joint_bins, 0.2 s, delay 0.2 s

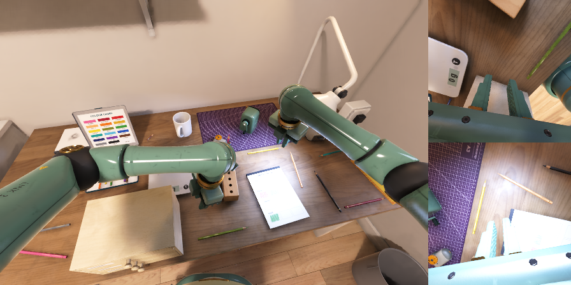R joints 59 32 -56 86 88 -122 133, 549 -247 141, 13 -16 -98, -77 -64 0, 12. L joints 66 13 -89 100 110 -129 66, 349 42 96, -9 22 -97, -93 -38 0, 26. Torso joints 344. Base. Head 0 50. Camera 141 0 626, 64 0 -77, 0 -100 0

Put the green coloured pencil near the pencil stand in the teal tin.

128 128 128 128 128 128 128 29 117 118 120 122 115 132 126 61 128 128 128 128 128 128
